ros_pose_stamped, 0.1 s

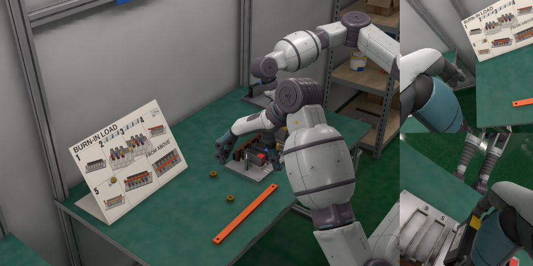R 634 -215 129, 20 -7 -98, -92 32 -21, 58, tips 22 7 154, 21 114 155, 9 55 79. L 567 438 417, 0 0 -100, -100 0 0, 119, tips 21 14 152, 30 -130 154, 6 -130 154. Base. Camera 289 1453 1176, 32 -78 -54, -93 -36 -3
right_pose: {position: {x: 0.6336, y: -0.2149, z: 0.1290}, orientation: {x: -0.577, y: 0.810, z: -0.087, w: 0.063}}
right_gripper: {position: 0.0576}
right_thumb: {thumb_x: 0.0217, thumb_y: 0.0066, thumb_z: 0.1540}
right_index: {index_x: 0.0212, index_y: 0.1139, index_z: 0.1554}
right_middle: {middle_x: 0.0089, middle_y: 0.0554, middle_z: 0.0789}
left_pose: {position: {x: 0.5671, y: 0.4382, z: 0.4173}, orientation: {x: 0.707, y: -0.707, z: -0.001, w: 0.001}}
left_gripper: {position: 0.1190}
left_thumb: {thumb_x: 0.0214, thumb_y: 0.0135, thumb_z: 0.1519}
left_index: {index_x: 0.0299, index_y: -0.1296, index_z: 0.1536}
left_middle: {middle_x: 0.0058, middle_y: -0.1301, middle_z: 0.1545}
base: {forward: 0.0000, left: 0.0000, turn_left: 0.000}

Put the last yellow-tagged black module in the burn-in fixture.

right_pose: {position: {x: 0.6336, y: -0.2150, z: 0.1294}, orientation: {x: -0.577, y: 0.810, z: -0.087, w: 0.065}}
right_gripper: {position: 0.0421}
right_thumb: {thumb_x: 0.0225, thumb_y: 0.0224, thumb_z: 0.1539}
right_index: {index_x: 0.0228, index_y: 0.0987, index_z: 0.1566}
right_middle: {middle_x: 0.0090, middle_y: 0.0546, middle_z: 0.0794}
left_pose: {position: {x: 0.5661, y: 0.4379, z: 0.4179}, orientation: {x: 0.707, y: -0.707, z: 0.000, w: 0.001}}
